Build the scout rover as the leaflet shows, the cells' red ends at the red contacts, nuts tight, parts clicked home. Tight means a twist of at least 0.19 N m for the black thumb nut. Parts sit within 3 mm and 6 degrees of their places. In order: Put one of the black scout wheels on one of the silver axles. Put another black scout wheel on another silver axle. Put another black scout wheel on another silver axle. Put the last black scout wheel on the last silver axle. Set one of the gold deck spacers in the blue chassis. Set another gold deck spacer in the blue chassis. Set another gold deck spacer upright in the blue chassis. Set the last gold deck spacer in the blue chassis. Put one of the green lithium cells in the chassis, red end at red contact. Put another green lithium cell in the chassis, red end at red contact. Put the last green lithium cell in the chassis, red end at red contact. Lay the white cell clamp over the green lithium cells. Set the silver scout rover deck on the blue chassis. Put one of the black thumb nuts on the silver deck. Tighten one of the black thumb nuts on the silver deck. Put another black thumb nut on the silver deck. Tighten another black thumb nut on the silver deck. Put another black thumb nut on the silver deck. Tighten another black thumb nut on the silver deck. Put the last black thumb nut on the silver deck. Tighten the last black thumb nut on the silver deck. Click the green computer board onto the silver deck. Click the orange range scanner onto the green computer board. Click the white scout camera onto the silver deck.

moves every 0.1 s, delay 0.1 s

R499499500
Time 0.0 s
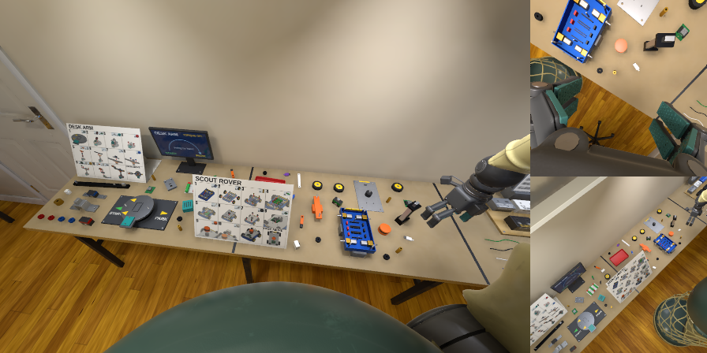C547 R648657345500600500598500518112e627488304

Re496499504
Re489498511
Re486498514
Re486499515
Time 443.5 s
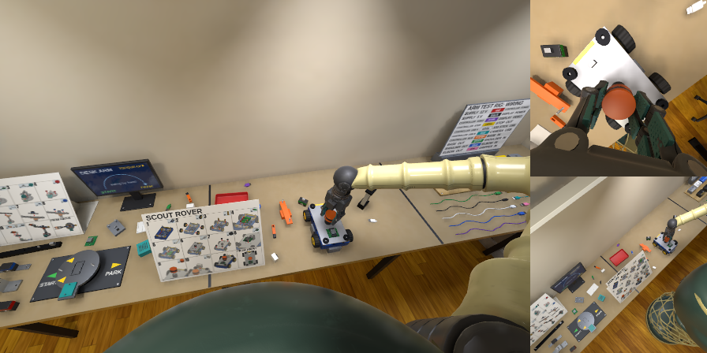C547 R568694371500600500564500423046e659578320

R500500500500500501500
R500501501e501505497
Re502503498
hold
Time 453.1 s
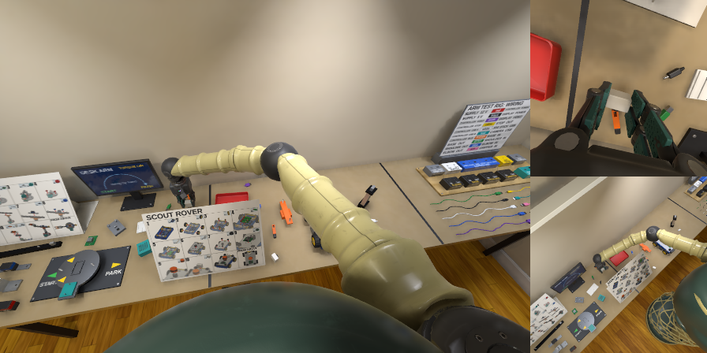C547 R404713402500600500401500484035e510611365

R518483499
R532475498
R543471496
R551468496e558476517
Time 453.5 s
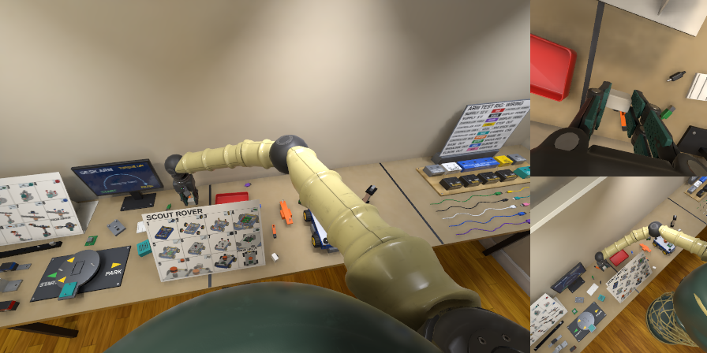C547 R412706402500600501401500484035e519605369

R554470495e560478513
R557475494e559480509
R559480495e560481505
R561487495e561486501
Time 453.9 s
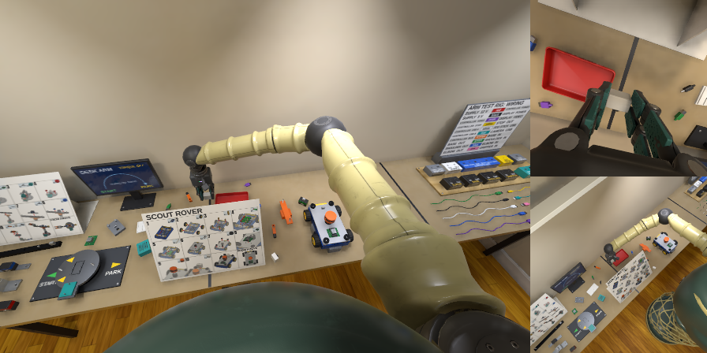C547 R435693400500600501401500484035e545594375

R561492495
R562495495499499499500
R563497495
R563498495
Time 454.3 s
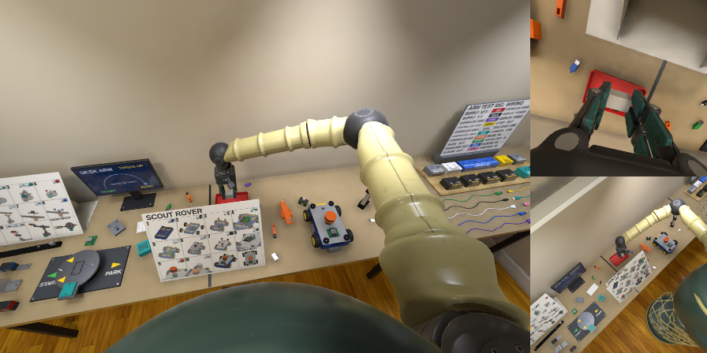C547 R461689398500600501401500483035e571588374

R564499495e558496485
R564499496
R564500496
R563500494
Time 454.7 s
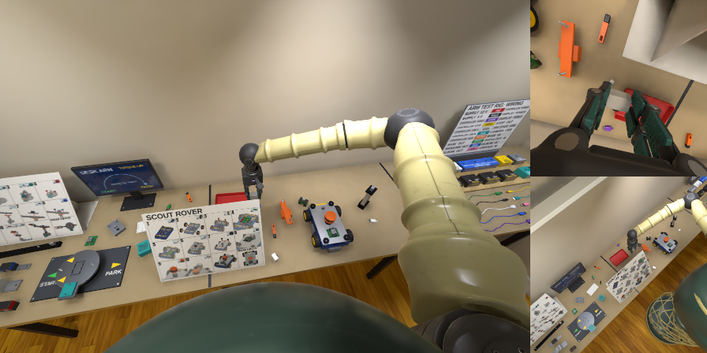C547 R489689396500600500401500483035e597586368

R562500493e553496474
R562500495e552498471
R563500496
R563499495
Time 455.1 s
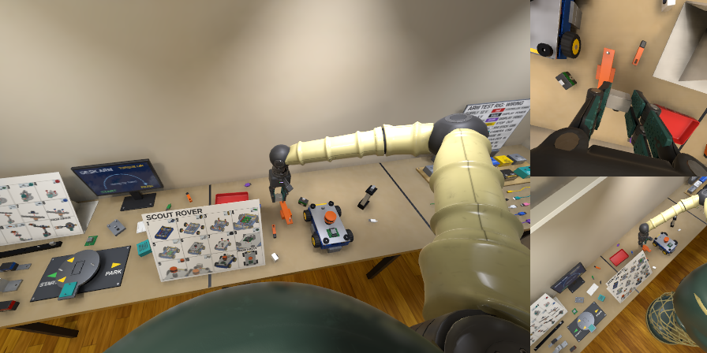C547 R516689394500600500401500483035e621584357

R563499494
R562499494e544498462
R560501495e540500462
R556505495e536501463
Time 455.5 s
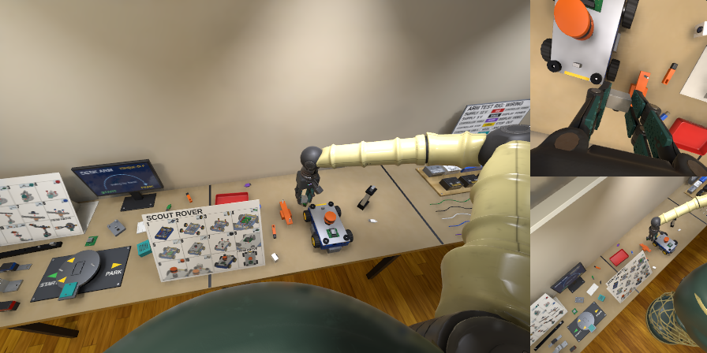C547 R544689391500600500401500483035e642581341

R549510495
R532516496
R516518499
R505513500500499499500
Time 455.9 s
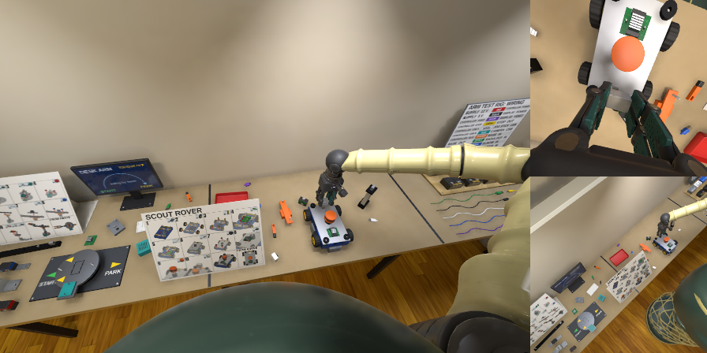C547 R565692389500600500401500483035e653581328

hold
R499500499500500500500
R499499499
hold
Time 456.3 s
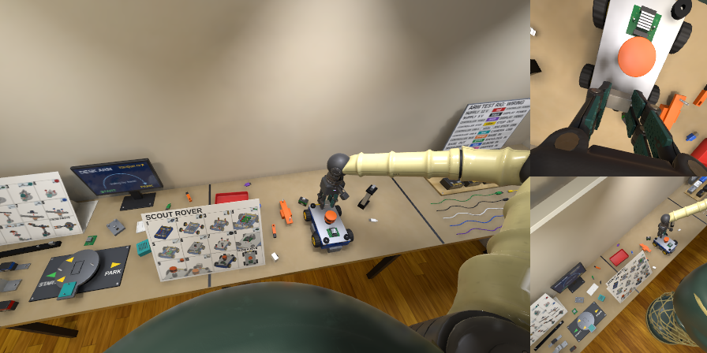C547 R567696389500600500402500482035e653582328

R498501501
R498503501501500500500
R498504501
R499503501
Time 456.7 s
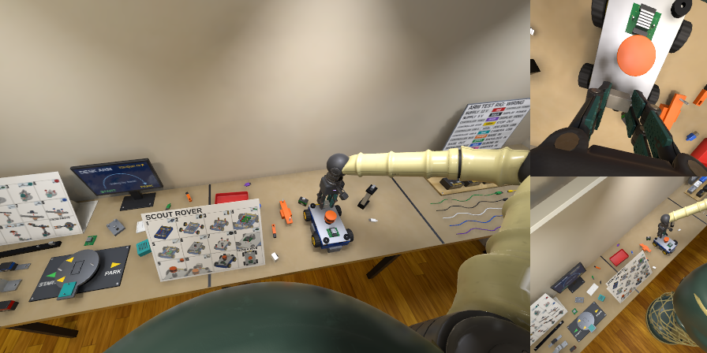C547 R566696390500600500402500482035e653582328

R499503500
R499505499
R499505499
R499505500
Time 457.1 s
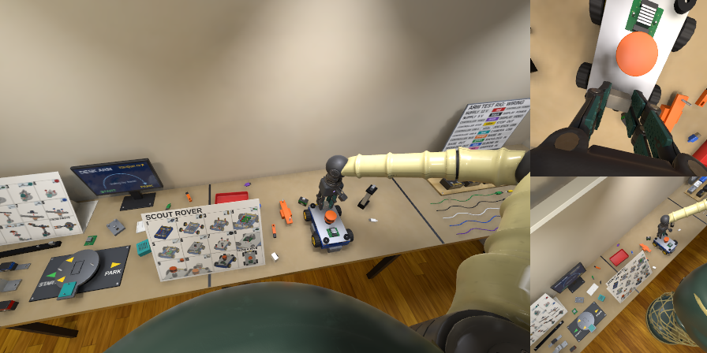C547 R566698390500600500402500482035e652583329

R499505500
R499505500
R499505499
R499505499
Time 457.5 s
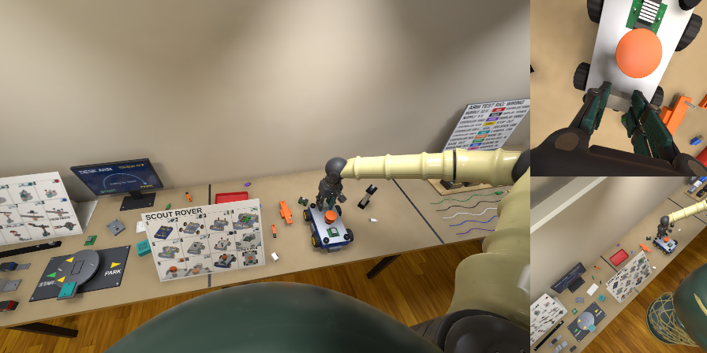C547 R566701390500600500402500482035e652584330

hold
R499500500
hold
hold
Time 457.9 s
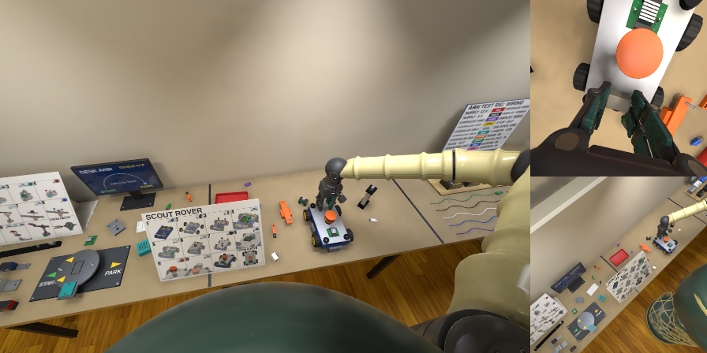C547 R566701390500600500402500482035e652584330

hold
hold
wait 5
R499500500500500500514
R499500500500500500507
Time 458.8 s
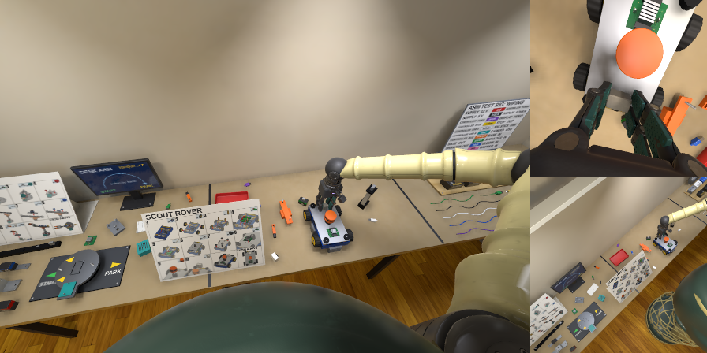C547 R566701390500600500402500482035e652584330

hold
hold
R500500499
hold
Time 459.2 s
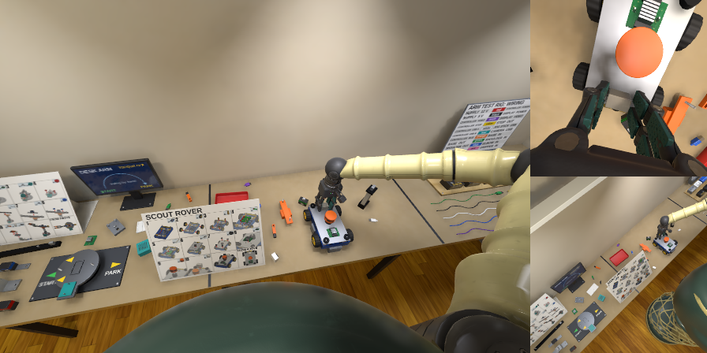C547 R566701390500600500402500482042e651584330

hold
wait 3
R498499499
hold
hold
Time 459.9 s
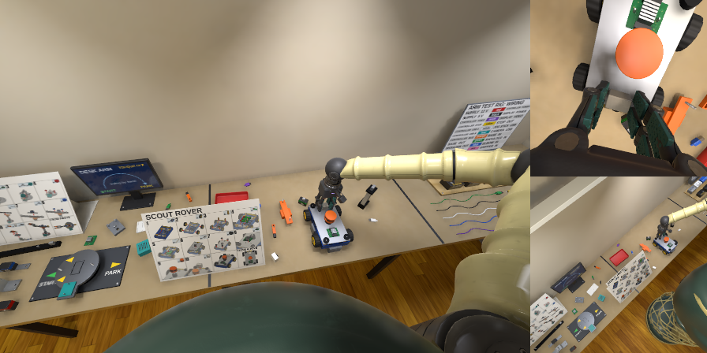C547 R566701390500600500402500482042e652584330

hold
R499488499
R498475497
R496461488
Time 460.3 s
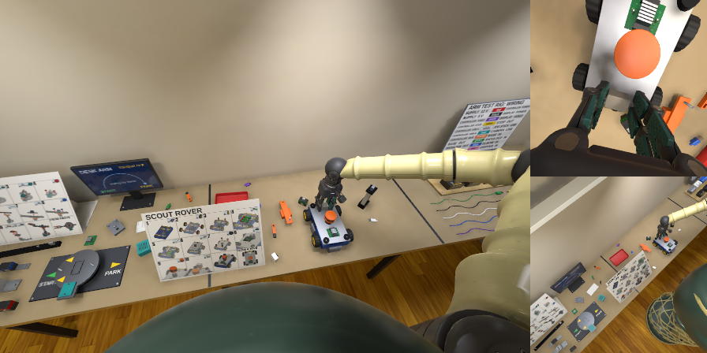C547 R565699389500600500402500482042e652583329

R492451477500500500540
R488449471500500500540
R486453470500500500540e510490485
R489464475499500500540e508493488
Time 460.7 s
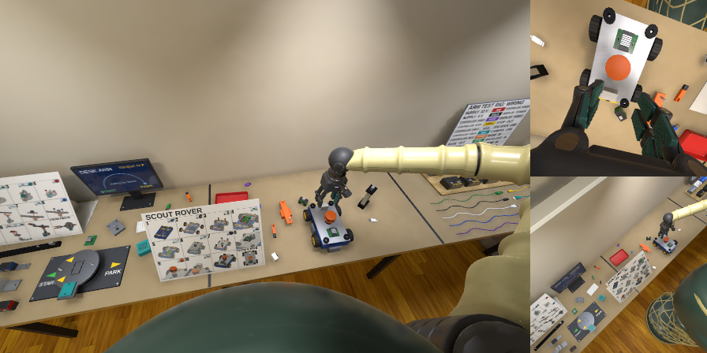C547 R562680381500600501402500482071e657576323

R492477483499500500523e505495493
R496489492e502498497
hold
hold
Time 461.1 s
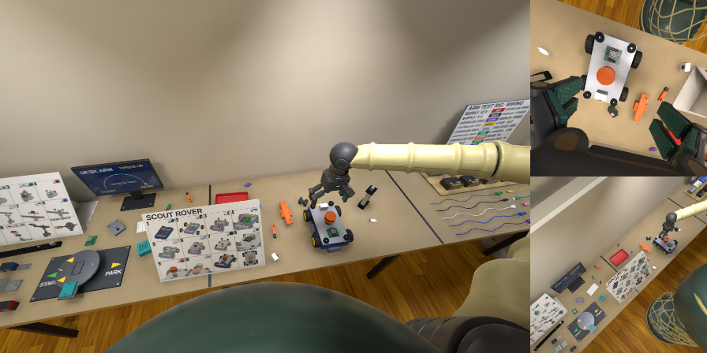C547 R559669373500600501402500482112e660574319

R499499500
hold
hold
hold
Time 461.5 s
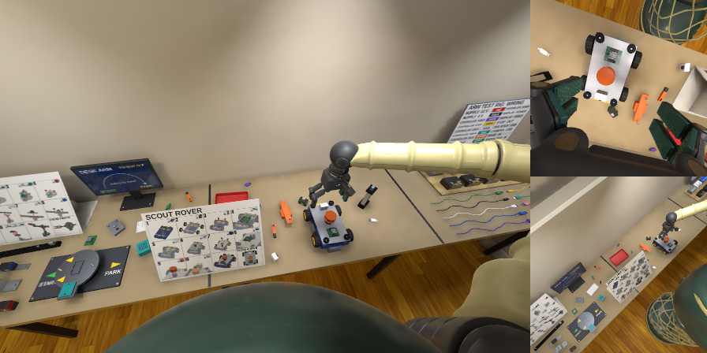C547 R559668373500600501402500482112e660574319

hold
hold
hold
hold
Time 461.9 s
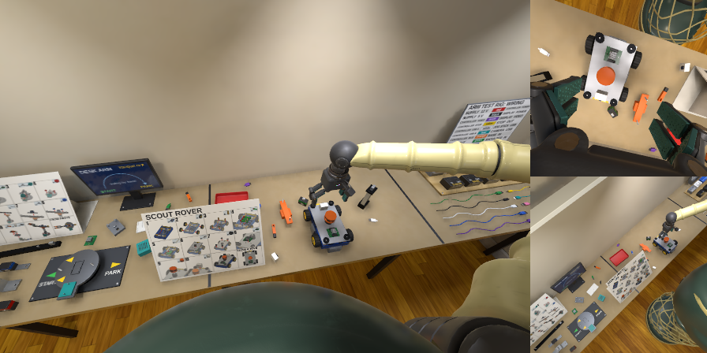C547 R559668373500600501402500482112e660574319

hold
hold
hold
hold
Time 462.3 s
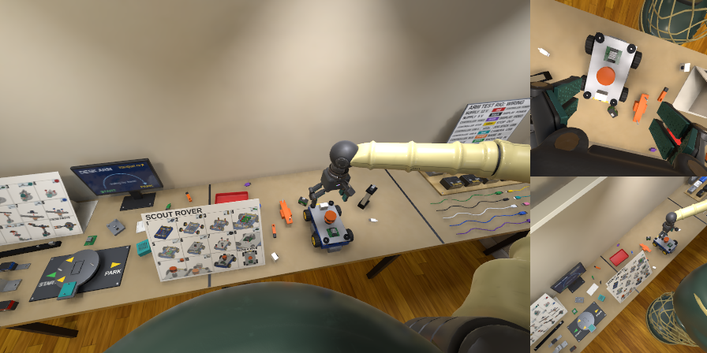C547 R559668373500600501402500482112e660574319

done
